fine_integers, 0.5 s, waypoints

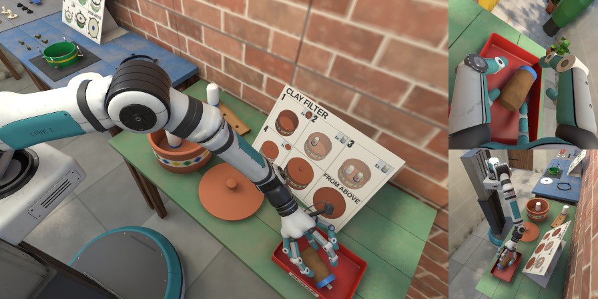R 314 -708 76, -34 -77 -54, -81 53 -25, 95, tips 0 -55 146, 52 -17 147, 32 45 146, -33 46 147, -54 -18 147. Base. Camera 14 -578 805, 55 29 -78, 47 -89 0
31443,-70845,7602,9373,-20671,8264,9472,0,-5465,14638,5202,-1681,14657,3240,4456,14645,-3291,4571,14658,-5376,-1785,14666,0,0,0

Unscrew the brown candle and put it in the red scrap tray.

32171,-69712,12105,9281,-21095,8174,8647,0,-4802,14639,4545,-1432,14657,2836,3902,14645,-3242,4412,14664,-5355,-1679,14668,-16,10,0
